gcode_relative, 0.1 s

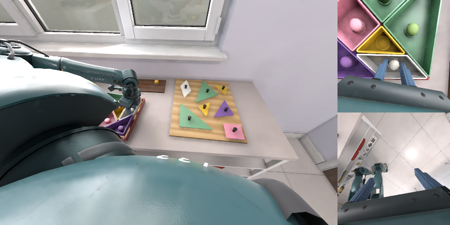R 287 -385 310, 0 0 -100, 0 -100 0, 110. L 291 478 36, -7 22 -97, 95 31 0, 34. Base. Head 40 50. Camera 88 50 526, 49 41 -77, 64 -77 0

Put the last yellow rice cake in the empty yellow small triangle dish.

T2 G91 G1 X0.1 Y0.3 Z4.8
